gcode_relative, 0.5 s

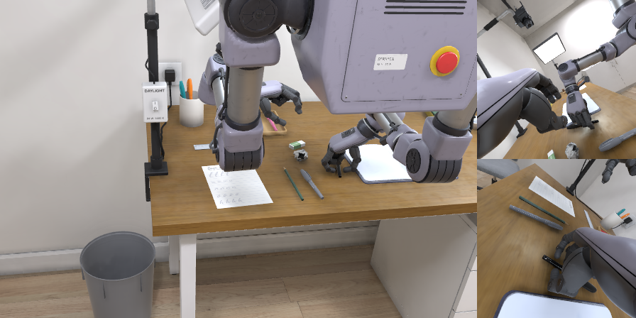R 410 -149 740, 0 0 -100, 26 97 0, 11, tips 16 28 108, 22 65 110, 5 44 75, -11 40 66, -27 38 60. L 441 7 912, -10 -67 -73, -4 74 -67, 36, tips 15 -21 124, 23 -72 125, 5 -72 125, -11 -40 66, -27 -38 60. Base. Camera -743 399 1479, 85 -18 -50, -18 -98 5

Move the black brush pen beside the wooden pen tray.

T1 G91 G1 X0.2 Y0.0 Z-3.8 A0.0 B0.0 C0.0 S5.0
T1 M100 (thumb) 0.1 3.8 -0.3
T1 M100 (index) 0.0 -5.0 0.4
